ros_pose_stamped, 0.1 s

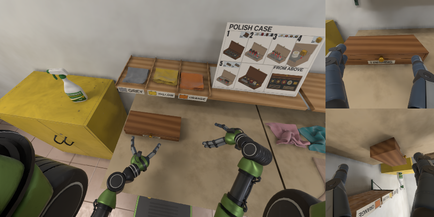R 448 -212 979, 34 63 -70, -88 47 0, 126, tips 0 -75 145, 12 74 147, -12 75 146. L 359 143 946, 97 0 -25, -3 -99 -12, 126, tips 0 75 146, 12 -73 147, -12 -74 146. Base. Camera 103 11 1631, 59 9 -80, 14 -99 0
right_pose: {position: {x: 0.4476, y: -0.2117, z: 0.9785}, orientation: {x: -0.475, y: 0.789, z: 0.200, w: 0.335}}
right_gripper: {position: 0.1261}
right_thumb: {thumb_x: 0.0000, thumb_y: -0.0749, thumb_z: 0.1455}
right_index: {index_x: 0.0115, index_y: 0.0740, index_z: 0.1467}
right_middle: {middle_x: -0.0115, middle_y: 0.0746, middle_z: 0.1464}
left_pose: {position: {x: 0.3593, y: 0.1430, z: 0.9459}, orientation: {x: -0.790, y: 0.050, z: -0.610, w: 0.039}}
left_gripper: {position: 0.1261}
left_thumb: {thumb_x: 0.0000, thumb_y: 0.0754, thumb_z: 0.1455}
left_index: {index_x: 0.0115, index_y: -0.0734, index_z: 0.1466}
left_middle: {middle_x: -0.0115, middle_y: -0.0744, middle_z: 0.1465}
base: {forward: 0.0000, left: 0.0000, turn_left: 0.000}

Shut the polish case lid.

right_pose: {position: {x: 0.4472, y: -0.2220, z: 0.9823}, orientation: {x: -0.475, y: 0.789, z: 0.200, w: 0.334}}
right_gripper: {position: 0.1255}
right_thumb: {thumb_x: 0.0000, thumb_y: -0.0750, thumb_z: 0.1455}
right_index: {index_x: 0.0115, index_y: 0.0739, index_z: 0.1468}
right_middle: {middle_x: -0.0115, middle_y: 0.0745, middle_z: 0.1464}
left_pose: {position: {x: 0.3546, y: 0.1473, z: 0.9712}, orientation: {x: -0.805, y: 0.037, z: -0.592, w: 0.027}}
left_thumb: {thumb_x: 0.0000, thumb_y: 0.0754, thumb_z: 0.1460}
left_index: {index_x: 0.0115, index_y: -0.0737, index_z: 0.1465}
